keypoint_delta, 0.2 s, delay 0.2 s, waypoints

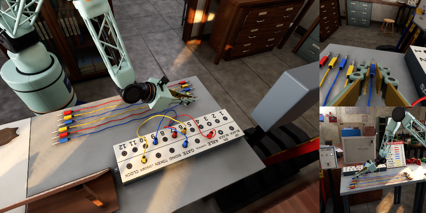R 177 654 566, 81 50 32, 37 0 -93, 13. Base. Camera 700, 4 79 62, 100 -5 0

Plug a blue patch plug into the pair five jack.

R518427498477540481470539505 B500500500
